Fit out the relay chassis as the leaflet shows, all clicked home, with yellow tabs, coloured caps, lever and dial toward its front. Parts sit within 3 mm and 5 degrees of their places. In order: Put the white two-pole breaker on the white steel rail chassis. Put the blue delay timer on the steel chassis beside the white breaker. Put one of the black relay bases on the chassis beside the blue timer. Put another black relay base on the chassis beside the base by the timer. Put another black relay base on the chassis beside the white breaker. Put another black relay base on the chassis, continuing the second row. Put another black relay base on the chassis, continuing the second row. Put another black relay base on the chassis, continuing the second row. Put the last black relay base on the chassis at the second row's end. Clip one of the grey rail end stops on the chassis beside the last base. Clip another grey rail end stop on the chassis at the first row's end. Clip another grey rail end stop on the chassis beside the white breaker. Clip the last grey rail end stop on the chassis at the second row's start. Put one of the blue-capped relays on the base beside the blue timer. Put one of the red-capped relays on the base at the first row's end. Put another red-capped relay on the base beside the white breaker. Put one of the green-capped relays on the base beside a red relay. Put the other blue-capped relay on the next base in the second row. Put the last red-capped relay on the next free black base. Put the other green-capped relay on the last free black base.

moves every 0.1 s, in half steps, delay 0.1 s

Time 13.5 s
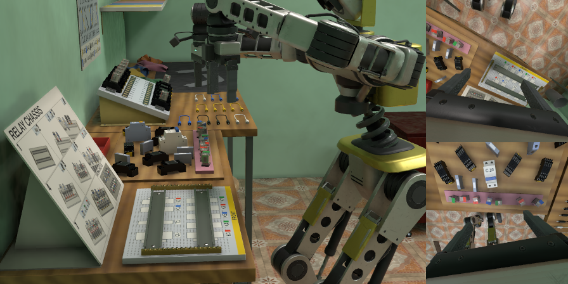C515 R495569664500600500469500595110e514544727 L506556575500600500531500405110e558521530

hold
B499500496
B497500487
B494500474
R501500502 B490500461
L499500503 B488501450
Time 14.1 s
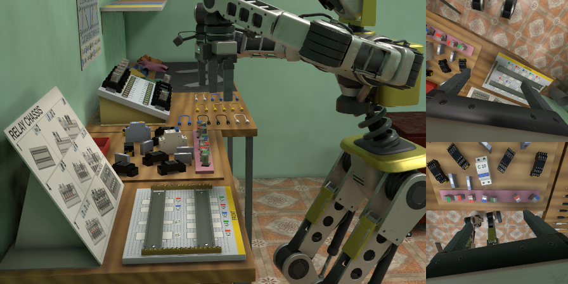C515 R500569673500600500476500597110e524544734 L504557584500600500524500403110e553521534

R502500504 B486501441
B484501434
L501500502 B482501429
B482501426
B482501425
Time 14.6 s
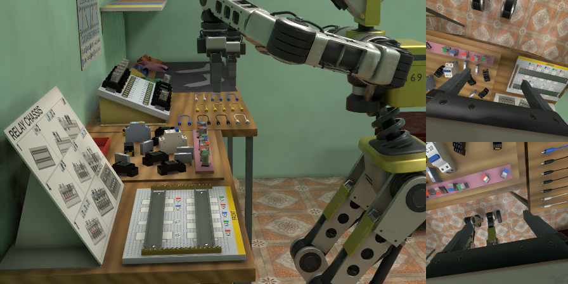C515 R519569697500600500499500600110e552544750 L502557610500600500502500400110e540521548

B483501427
B484501432
B485501439
B487501448
B490501458
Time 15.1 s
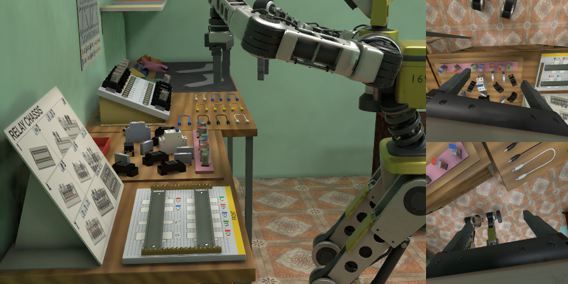C515 R546569719500600500524500597110e593544762 L508556639500600500476500403110e529521570

L499500498 B493500470
R497500499 B496500483
L499500498 B501500492
R496500497 L498500496 B510500486
R497500499 L497500499 B521499469
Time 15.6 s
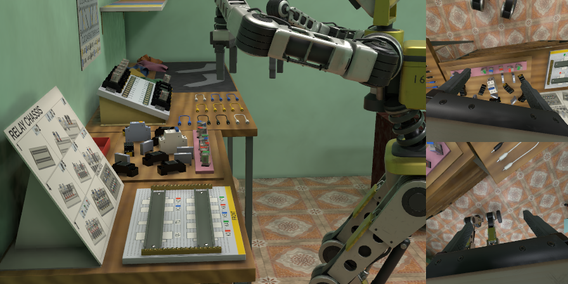C515 R555569725500600500533500594110e608544764 L510556648500600500467500406110e523521581

L498502505 B532498452
R500502504 B540498442
R501502502 B543498438
B541498440
B534498448
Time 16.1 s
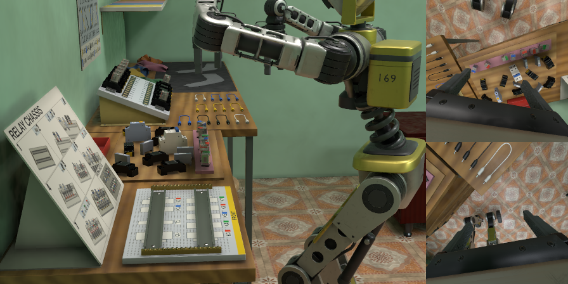C515 R556569745500600500550500586110e615544772 L497557678500600500450500413110e501521605

B524499462
R501498497 B512500480
hold
R498498496 L500498496
hold
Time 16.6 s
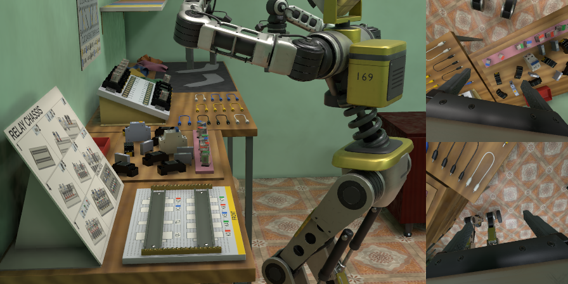C515 R558569754500600500558500581110e621544776 L493556694500600500442500419110e487521625

hold
hold
hold
L499500498500496500500
L496500497500490500500e503486492
L495500494500478500500e503480489
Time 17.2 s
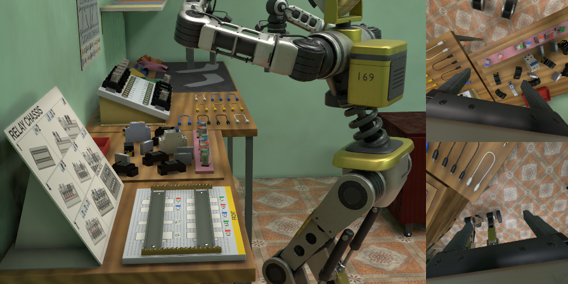C515 R558569754500600500558500581110e620544776 L493556693500600500444500417110e488521624

L494498489500466500500e502486486
L493500486500452500500e500492482
L490500480500440500492
L486500478500434500500
L486500478500430500485
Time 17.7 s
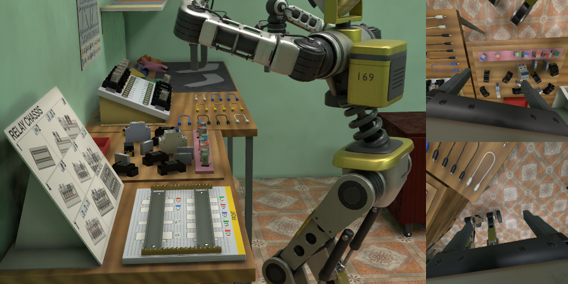C515 R558569754500600500558500581110e620544776 L491556689500600500483500401102e488518620

L486500478500428500500
L486500478500430500493
L486500478500430500500
L486500478500428500493e503488476
L485498479500428500500
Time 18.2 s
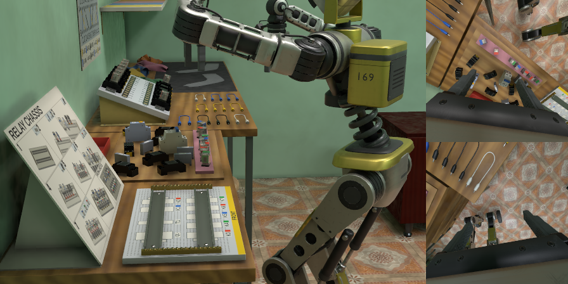C515 R558569754500600500558500581110e620544776 L487556683500600500549500413081e488517613

L485498479500430500493
L485498479500430500500
L485498479500430500493
L486498478500428500500
L488500477500428500493
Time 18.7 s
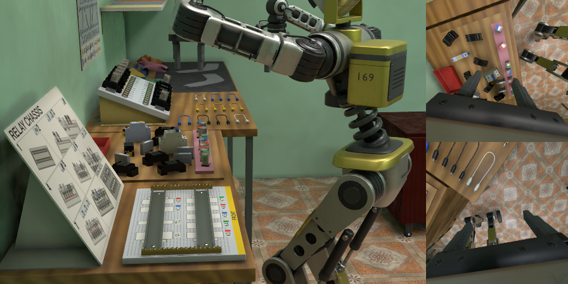C515 R558569754500600500558500581110e620544776 L483556677500600500593500462067e488515607

L487500475500430500500
L486502478500430500493e504494478
L486502478500428500500e505492479
L486506478500428500495e505494479
L484516477500430500500
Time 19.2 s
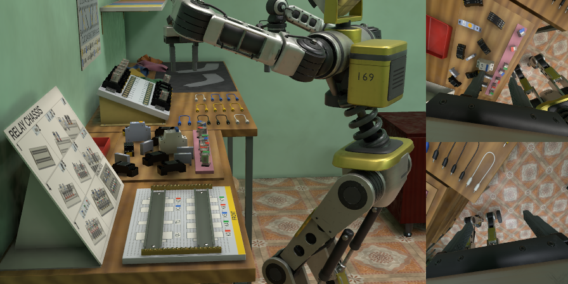C515 R558569754500600500558500581110e620544776 L479556670500600500596500529048e489514601

L484526477500430500500
L484542477500428500500
L486554478500428500500
L487564480500430500500
L487570480500430500500
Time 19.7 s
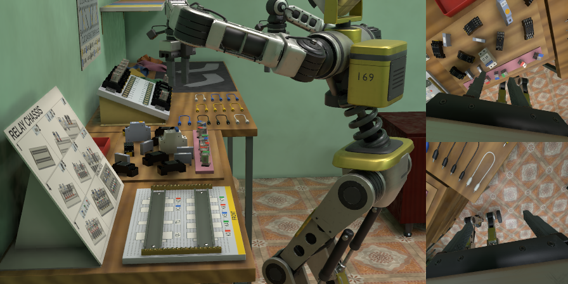C515 R558569754500600500558500581110e620544776 L475567664500600500556500583048e490517594

L485572479500432500500e499522480
L483568480500434500500e499518485
L485564481500440500500e500516487
L491560482500450500500e499520489
L494550488500462500500
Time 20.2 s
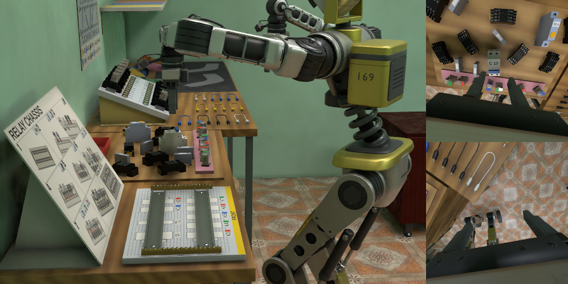C515 R558569754500600500558500581110e620544776 L472586659500600500499500600048e489523589

L495536491500472500500
L497522495500482500500
L496510497500490500500
L499504498
hold
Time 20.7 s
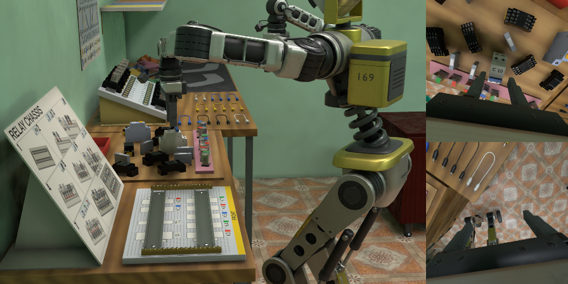C515 R558569754500600500558500581110e620544776 L470593657500600500479500598048e489527588

hold
L500500500
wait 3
Le496524497
Le495538496
Le497534495
Le497532499
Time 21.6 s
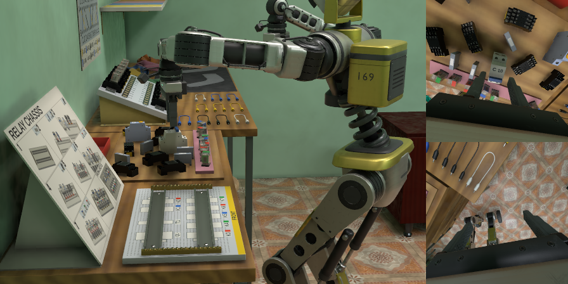C515 R558569754500600500558500581110e620544776 L471593657500600500479500598048e488531587

Le497536499
Le497540499
Re500500500 Le500536500
Re500500500 Le501534502
hold
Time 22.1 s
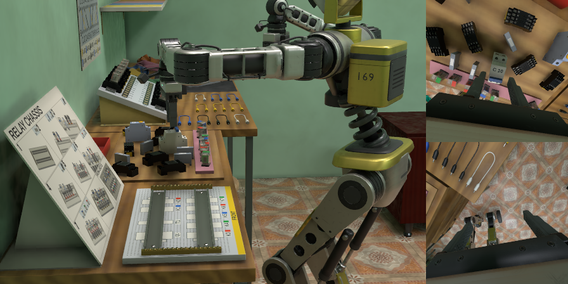C515 R558569754500600500558500581110e620544776 L471593657500600500479500598048e488541587

hold
hold
hold
L500506500
L500516500
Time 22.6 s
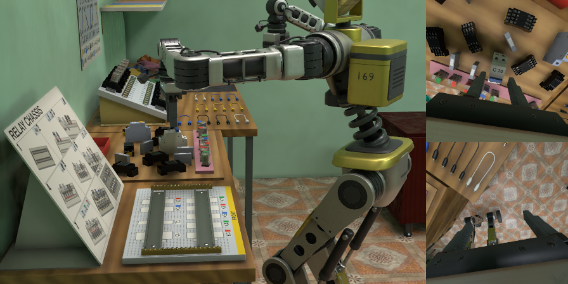C515 R558569754500600500558500581110e620544776 L471593657500600500479500598048e488543587

L502530499
L501540497
L500542500
L500536500
L499524503
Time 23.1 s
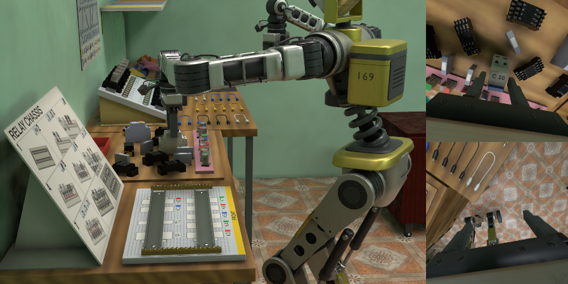C515 R558569754500600500558500581110e620544776 L471602657500600500479500598048e488546587

L499514503
hold
L500502500
L500500500501500502460
L500500500501500502460
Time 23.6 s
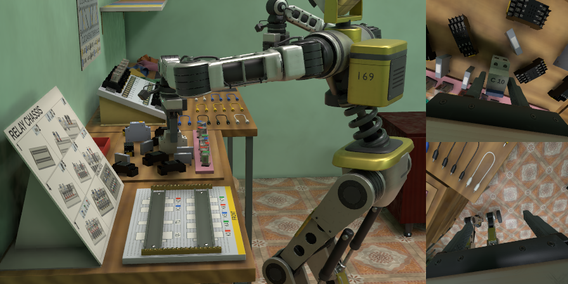C515 R558569754500600500558500581110e620544776 L471605657500600500479500598048e488547587

L499500498500500500460
L500500500500502500490
L500500500498500501490
L500500500500500500490
hold
L500500500500500500500
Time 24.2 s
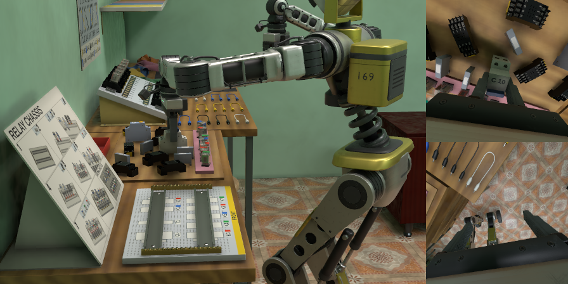C515 R558569754500600500558500581110e620544776 L471605657500600500479500598036e488547587

hold
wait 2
L502490499
L503478496
L501456493
L500442487
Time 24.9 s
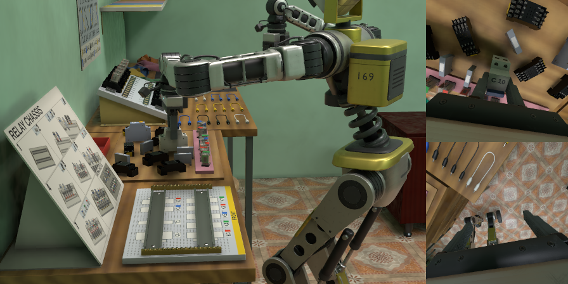C515 R558569754500600500558500581110e620544776 L471600656500600500479500598036e489546586

L499448467
L500466444500502500500
L501480414500504500500
L500488392499504498500
L499494377499504498500
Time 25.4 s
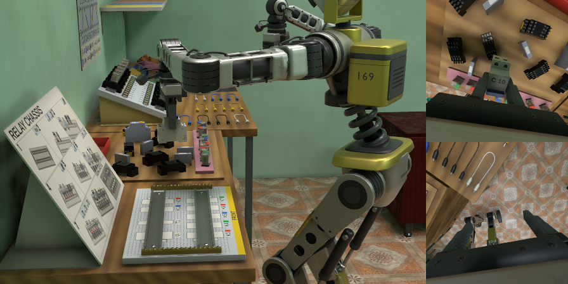C515 R558569754500600500558500581110e620544776 L471592641499600501481499598036e493543575

L497500369498504501500
L498502366499504503500
L498500366498504501500
L498498366498504501500e589488434
L498496366499504503500e589494445
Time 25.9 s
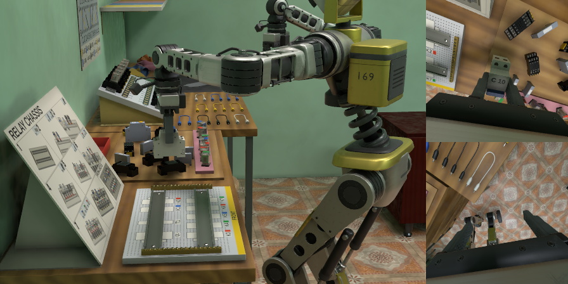C515 R558569754500600500558500581110e620544776 L471592604499600500485500599036e515539551

L496498367501504502500
L496500365499506503500
L494500361
L495498361499504503500
L496500362499506503500e545500488
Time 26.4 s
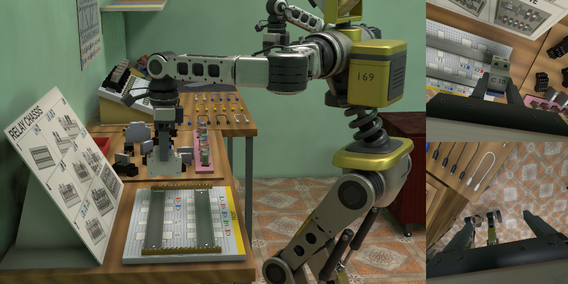C515 R558569754500600500558500581110e620544776 L471592567497600500489499599036e538536540

L496504367497506504500e532502492
L497504373497504504500e522502495
L500500378499504503500e514506497
L501498385500504504500
L499496393497504504500
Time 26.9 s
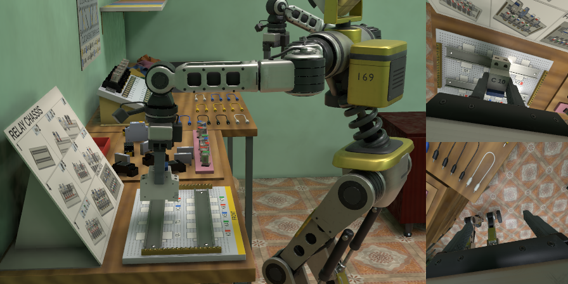C515 R558569754500600500558500581110e620544776 L471592531494600501493499600036e546537538

L498498413497504504500
L496502437
L497510459
L497518477
L498524488
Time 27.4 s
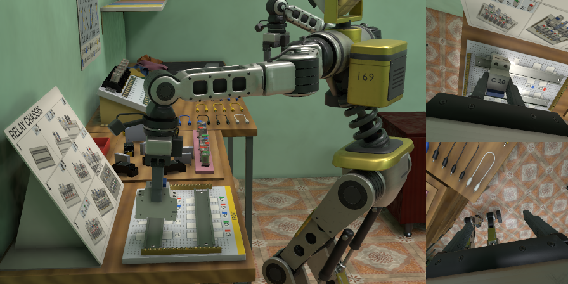C515 R558569754500600500558500581110e620544776 L471595512492600500496500600036e543537538

L500524496
L500518500
L496510502
L498504501
L501502502
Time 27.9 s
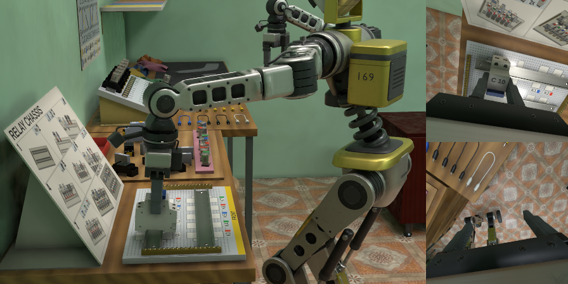C515 R558569754500600500558500581110e620544776 L471599511492600500495500600036e542538539

hold
hold
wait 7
L499506498
L498512496502500499500
L495508498
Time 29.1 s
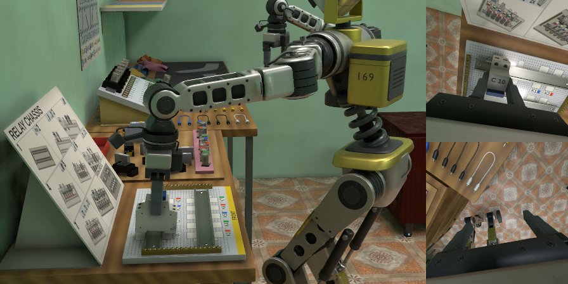C515 R558569754500600500558500581110e620544776 L471600511492600500495500600036e542538539

L493502499499500498500
L493502499499500494500
L495504498501500488500
L497506499501500488500
L499508498498500492500
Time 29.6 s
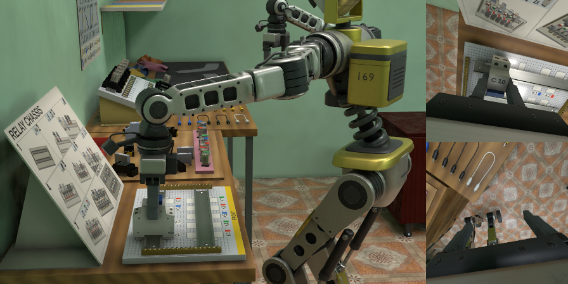C515 R558569754500600500558500581110e620544776 L469602511497600501496499600036e536539540

L502510499
hold
L501504497
L501498497
L501496497
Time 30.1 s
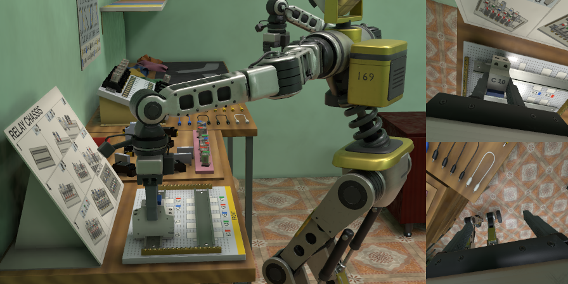C515 R558570754500600500558500581110e620544776 L469602511500600501496499600036e534539541

hold
hold
L501498497499500498515
L501500497499500498507
Le496506500
L500498500
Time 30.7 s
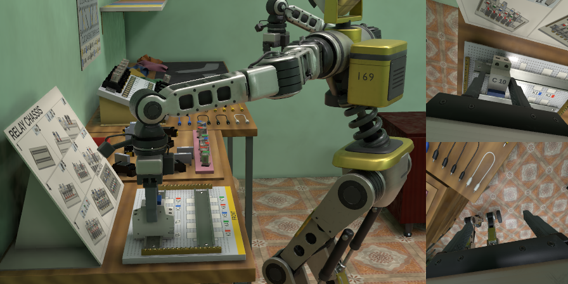C515 R558569754500600500558500581110e620544776 L469602511500600500496500600043e534539541

L501488502500500500500
L501476502499500503500
L501460502
L500448504
L497454520
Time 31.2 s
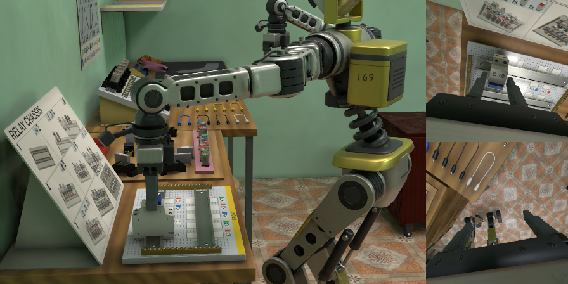C515 R558569754500600500558500581110e620544776 L469595511499600500496500600043e536538540

L492470538
L486486564e501502497
L480496587500498500503e502504499
L479502608e500504500
L484504621502498499494
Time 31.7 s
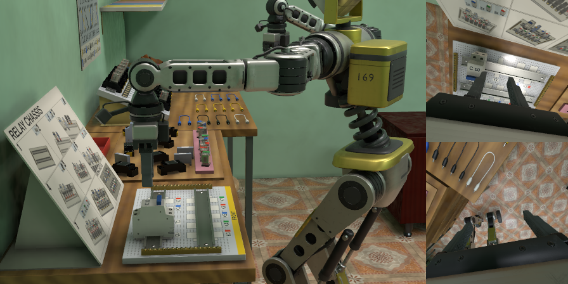C515 R558569754500600500558500581110e620544776 L465590528499600499495501600046e537537540

L488504630
L489504636502498499500
L484502634
L477500629500498500496
L475500630
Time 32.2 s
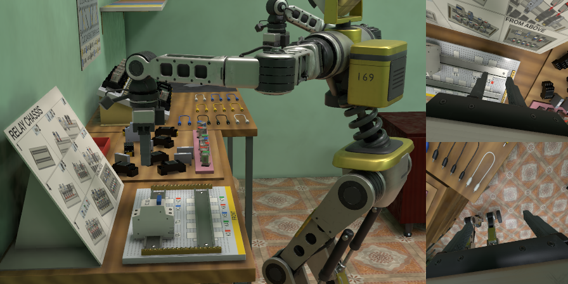C515 R558569754500600500558500581110e620544776 L461590563500600500493500600036e532537542

L474500633502498499500
L478500635
L481498634500498500497
L485498632
L484500630e428510566
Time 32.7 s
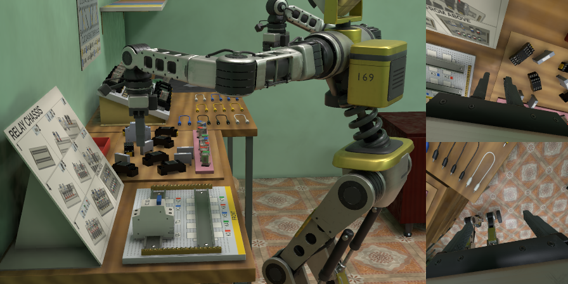C515 R558569754500600500558500581110e620544776 L454590600500600499492501600033e512540553

L480502632502498499500e429506577
L479502634501498502497
L479498634501498502507
L479494634
L481496634500498500500
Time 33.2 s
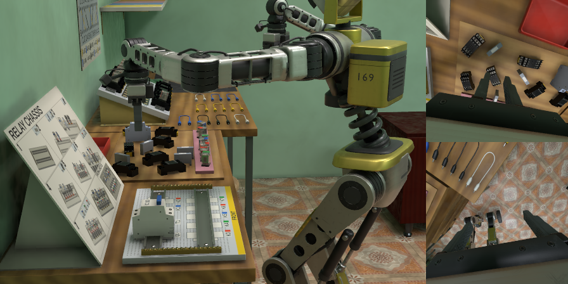C515 R558569754500600500558500581110e620544776 L448590636500600500490500599030e493542576

L482500635
L482502631
L481504625501498502500
L483508610
L486514595
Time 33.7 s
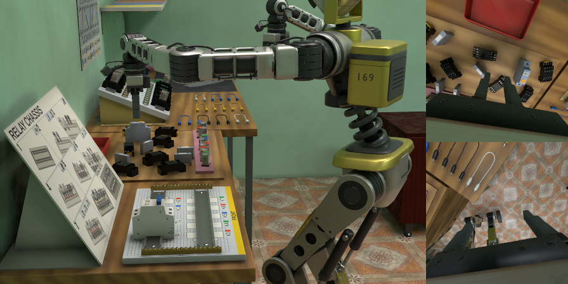C515 R558569754500600500558500581110e620544776 L443590672500600499488501599030e484542610

L489524575
L493530556
L494524532
L498514517
L499506507
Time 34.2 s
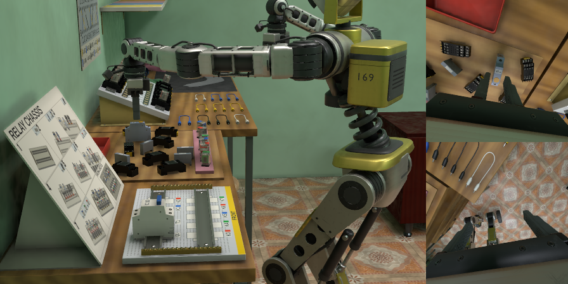C515 R558569754500600500558500581110e620544776 L441596688500600499488501599030e487543633

hold
hold
hold
L499500498500498500500
hold
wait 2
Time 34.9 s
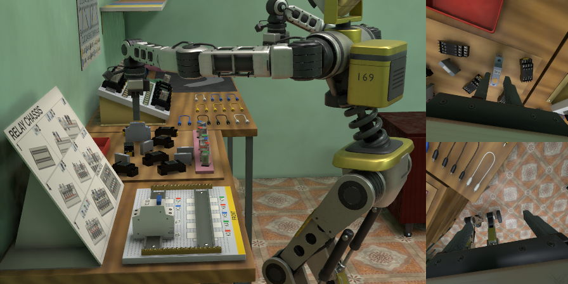C515 R558569754500600500558500581110e620544776 L441596688500600500487500599030e487544634

L502506499
L504512498500498500500
L504526498
L503536496500498500500
L503540496
L501538497
